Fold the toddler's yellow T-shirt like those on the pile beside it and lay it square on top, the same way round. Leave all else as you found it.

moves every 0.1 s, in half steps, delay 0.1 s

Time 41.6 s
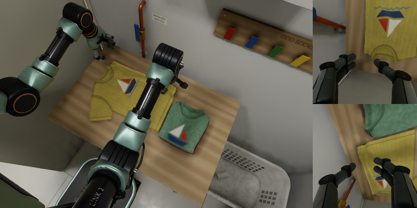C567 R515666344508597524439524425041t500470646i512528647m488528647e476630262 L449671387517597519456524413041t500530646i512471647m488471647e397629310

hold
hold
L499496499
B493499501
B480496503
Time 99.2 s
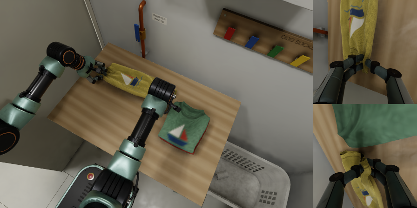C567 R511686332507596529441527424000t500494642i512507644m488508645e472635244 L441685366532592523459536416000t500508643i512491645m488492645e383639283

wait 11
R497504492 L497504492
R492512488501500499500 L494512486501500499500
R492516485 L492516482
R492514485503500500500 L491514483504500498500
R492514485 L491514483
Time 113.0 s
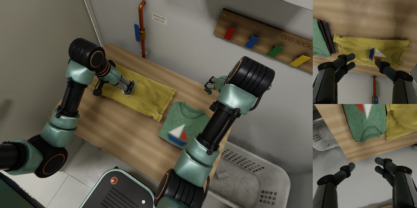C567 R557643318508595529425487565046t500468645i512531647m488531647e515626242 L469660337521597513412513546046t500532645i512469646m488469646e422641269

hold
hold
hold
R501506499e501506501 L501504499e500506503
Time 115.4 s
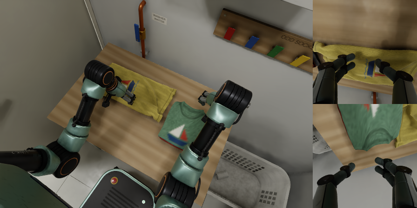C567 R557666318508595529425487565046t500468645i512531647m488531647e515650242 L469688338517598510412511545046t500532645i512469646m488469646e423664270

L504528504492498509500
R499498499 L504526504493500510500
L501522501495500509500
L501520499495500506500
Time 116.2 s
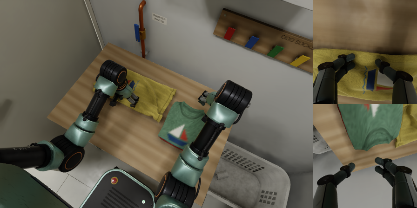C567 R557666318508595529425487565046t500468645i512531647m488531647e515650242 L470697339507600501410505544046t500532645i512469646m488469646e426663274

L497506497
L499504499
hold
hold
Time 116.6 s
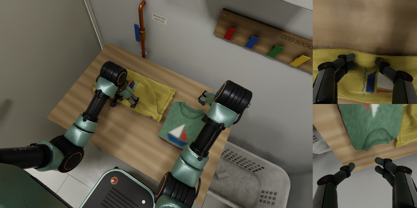C567 R557666318508595529425487565046t500468645i512531647m488531647e515650242 L470698339506600502410505544045t500532645i512469646m488469646e425663273

Lm500499500
hold
L500502497500500500500t500501501
L500502497500500503500
L500504497
Lt500495499i500504499m500504499
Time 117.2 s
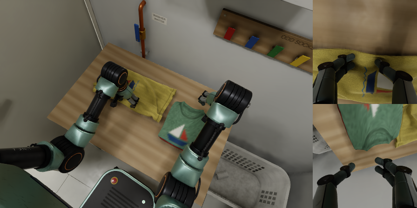C567 R557666318508595529425487565046t500468645i512531647m488531647e515650242 L470698339505600502410504544045t500532646i512469646m488469646e426663273

L499504499500500500500t500489498i500508499m500508499
Lt500483495i500513497m500513497
Lt500481494i500515497m500515497
Lt500488497i500510498
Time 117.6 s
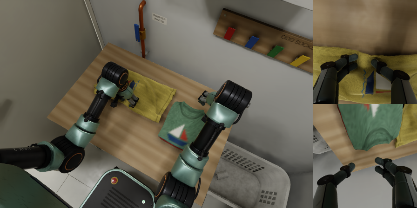C567 R557666318508595529425487565046t500468645i512531647m488531647e515650242 L470699339505600502410503544019t500517641i512481644m488480644e426663273

Lt500496500i500505500m500506500
Lt500503502i500498501m500499501
Lt500509504i500493503m500494503
Lt500513504i500491503m500491503
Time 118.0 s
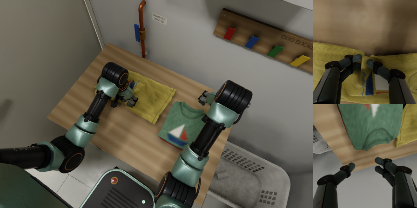C567 R557666318508595529425487565046t500468645i512531647m488531647e515650242 L470699339505600502410504544014t500515642i512483644m488483645e426663273

L499500499
Lt500509503m500494502
Lt500505502i500500501m500497501
Li500501500m500499500
Lt500497500i500504499m500504499
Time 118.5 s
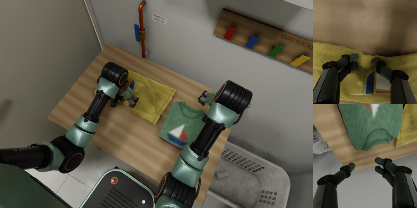C567 R557666318508595529425487565046t500468645i512531647m488531647e515650242 L470699339505600502410504544029t500523645i512477647m488477647e426663273

Lt500492498i500507498m500508498
hold
Lt500496499i500504499m500505499
Li500501500m500502500
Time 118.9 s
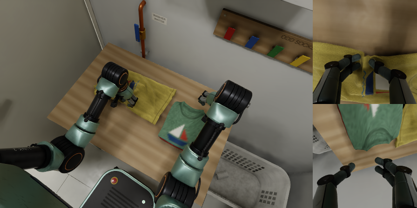C567 R557666318508595529425487565046t500468645i512531647m488531647e515650242 L470699339505600502410504544016t500516643i512484645m488484645e426663273

Lt500501501m500500501
Lt500502501i500499501
Lt500502501m500499501
L500500497499500499500t500503502i500498501
Lt500499501i500501500m500502500
L499502499t500494498i500506498m500506498
Lt500486494i500512496m500512496
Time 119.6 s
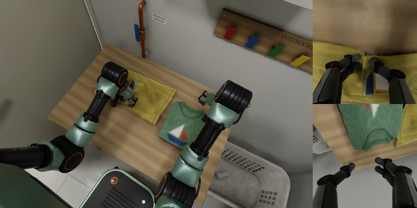C567 R557666318508595529425487565046t500468645i512531647m488531647e515650242 L470699339505600501410504544011t500514643i512486645m488487645e426663273

L500502497500500497500t500479490i500517493m500517493
Lt500480490i500516493m500517493
L499498499t500483491i500514494m500515493
Lm500516493
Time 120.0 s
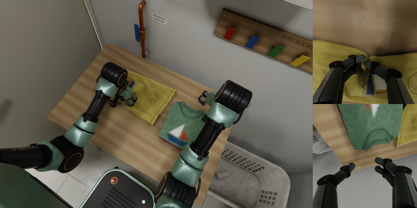C567 R557666318508595529425487565046t500468645i512531647m488531647e515650242 L470699339506600501410505544000t500506641i512493642m488492644e425663273

L499498499499500499500t500483491i500513495
Lt500482490i500514494m500517492
hold
Lt500481489i500515493m500518492
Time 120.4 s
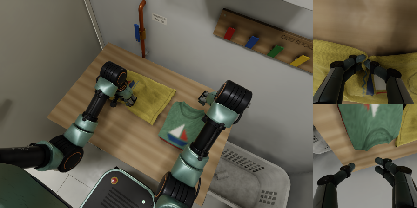C567 R557666318508595529425487565046t500468645i512531647m488531647e515650242 L470699339507600501410506544000t500506642i512494644m488492645e425663274

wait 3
Lm500519491
hold
Lt500480489
hold
Lt500480488i500515492
Lt500480488i500516492
L500498500500500497500
L500494500497500492500
L497488500494500486500
L497486500492500482500
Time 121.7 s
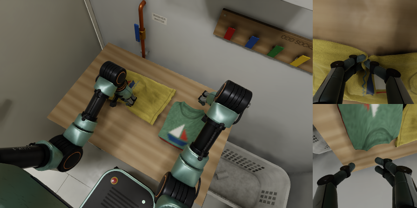C567 R557666318508595529425487565046t500468645i512531647m488531647e515650242 L470699339511599499411510544000t500506642i512494644m488492645e422664275

L497486500491500481500
L497488500491502481500m500520490
L497490500488502478500
L497492500486500477500
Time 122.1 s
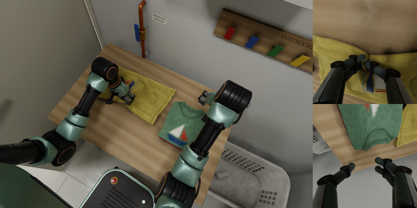C567 R557666318508595529425487565046t500468645i512531647m488531647e515650242 L470696339524597492413525543000t500506642i512494644m488492645e414664280

L497492500486500477500
L497492500488500475500
L497494500488500475500t500479488i500516492
L497494500486500477500
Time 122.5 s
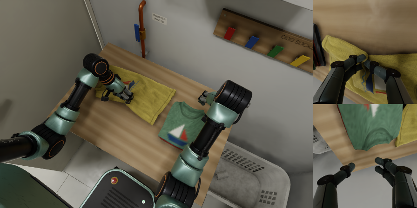C567 R557666318508595529425487565046t500468645i512531647m488531647e515650242 L470695339540590483419543540000t500506642i512494644m488492645e404664285

L496494499488502478500
L497492500489500476500i500517492
L497494500488500475500
L497494500488500475500i500517491
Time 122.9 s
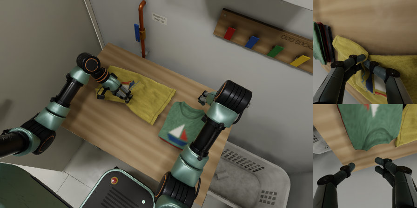C567 R557666318508595529425487565046t500468645i512531647m488531647e515650242 L470694339554580475428559535000t500505642i512494644m488492645e395662288

L499494499488500478500t500479487
L499496499494500486500i500517491
hold
Lm500521489
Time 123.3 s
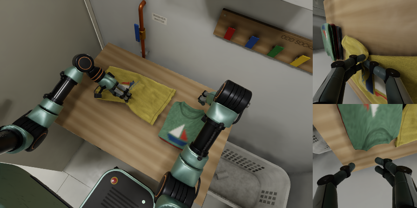C567 R557666318508595529425487565046t500468645i512531647m488531647e515650242 L470693339564571470436570531000t500505642i512494644m488492645e391662290

L500498497500500500500
hold
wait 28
L504498496500502500500 B500500501
L507498495 B500500503
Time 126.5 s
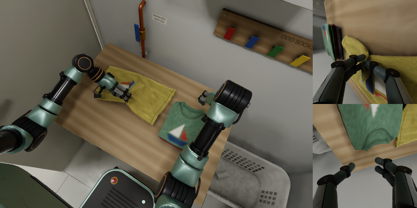C567 R557666318508595529425487565046t500468645i512531647m488531647e515650243 L470693339564571470436570531000t500505642i512494644m488492645e391662290

L511498497500502500500 B500500505
L515498495500502500500 B500500508
L520498493500504500500 B500500510
L522496493500506500500 B500500512
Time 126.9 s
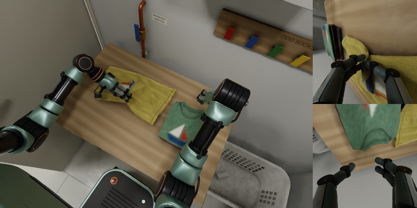C567 R555666320508595529424487563046t500468645i512531647m488531647e515650244 L470693339564571470436570531000t500505642i512494644m488492645e393662289

L525496493500506500500 B500500514
L529498492500506500500 B500500516
L534498490500508500500 B500500518
L536498490500508500500 B500500519
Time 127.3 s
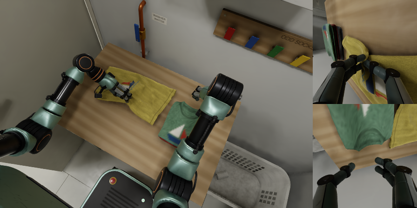C567 R550666325507595529421487560046t500468645i512531647m488531647e513650247 L471693339563571469436571531000t500505642i512494644m488492645e397662287

L539498490500508500500 B500500521
L541498488500510500500 B500500522
L542498487500510500500 B500500523
L545498487501510501500 B500500524
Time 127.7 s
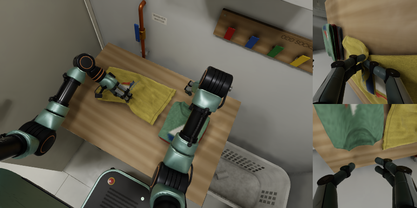C567 R542666332505595530417487554046t500468645i512531647m488531647e510650252 L471693339563571469437571532000t500505642i512494644m488492645e401661285

L545498487501510501500 B500500524
L546496488501510499500 B500500525
L546498488500510500500 B500500525
L545498487500510500500 B500500524
